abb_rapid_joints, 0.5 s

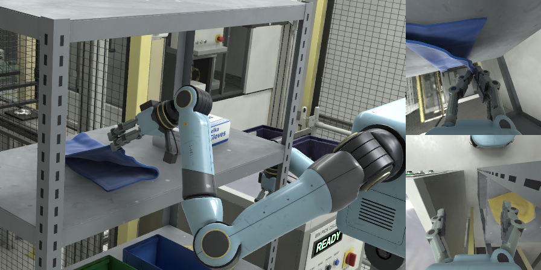R joints 27 0 81 0 -108 0, 515 -241 1100, 0 0 -100, 0 100 0, 104. L joints 36 41 120 26 -100 8, 550 434 1477, 78 24 -58, -8 96 28, 2. Torso joints 747. Camera -531 1491 2004, 58 -75 -31, -77 -64 10
T_ROB_R: MoveAbsJ [27.4,0.0,80.8,0.0,-108.2,0.0], vmax, fine, tool0;
T_ROB_R: g_MoveTo 104.0;
T_ROB_L: MoveAbsJ [35.8,41.2,120.4,26.0,-100.2,7.7], vmax, fine, tool0;
T_ROB_L: g_MoveTo 2.2;
Set_torso [746.7];

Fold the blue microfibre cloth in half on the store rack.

T_ROB_R: MoveAbsJ [27.3,-0.1,81.0,-0.1,-108.3,0.0], vmax, fine, tool0;
T_ROB_L: MoveAbsJ [32.8,46.0,120.3,30.5,-96.2,10.1], vmax, fine, tool0;
T_ROB_L: g_MoveTo 0.0;
